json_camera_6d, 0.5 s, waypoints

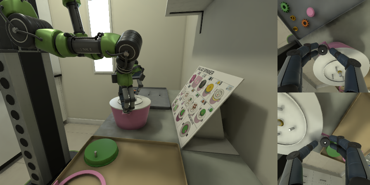R -53 57 510, 3 97 25, 44 21 -88, 30, tips 0 -24 145, 12 23 146, -12 23 146. L -28 -8 727, -3 95 32, 73 24 -64, 29, tips 0 24 145, 12 -22 146, -12 -22 147. Base. Camera 336, -1 -96 -29
{"right": {"position": [-0.053, 0.057, 0.510], "rotation": [0.899, -0.133, 0.417, 0.436, 0.208, -0.875], "gripper": 0.030, "thumb": [0.000, -0.024, 0.145], "index": [0.012, 0.023, 0.146], "middle": [-0.012, 0.023, 0.146]}, "left": {"position": [-0.028, -0.008, 0.727], "rotation": [0.681, -0.215, 0.700, 0.732, 0.241, -0.637], "gripper": 0.029, "thumb": [0.000, 0.024, 0.145], "index": [0.012, -0.022, 0.146], "middle": [-0.012, -0.022, 0.147]}, "base": [0.000, 0.000, 0.000]}

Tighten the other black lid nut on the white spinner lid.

{"right": {"position": [-0.052, 0.058, 0.511], "rotation": [0.941, -0.104, 0.321, 0.337, 0.218, -0.916], "gripper": 0.017, "thumb": [0.000, -0.018, 0.145], "index": [0.012, 0.017, 0.146], "middle": [-0.012, 0.018, 0.146]}, "left": {"position": [-0.028, -0.008, 0.728], "rotation": [0.755, -0.193, 0.626, 0.655, 0.265, -0.708], "gripper": 0.020, "thumb": [0.000, 0.017, 0.144], "index": [0.012, -0.017, 0.145], "middle": [-0.012, -0.017, 0.147]}, "base": [0.000, 0.000, 0.000]}
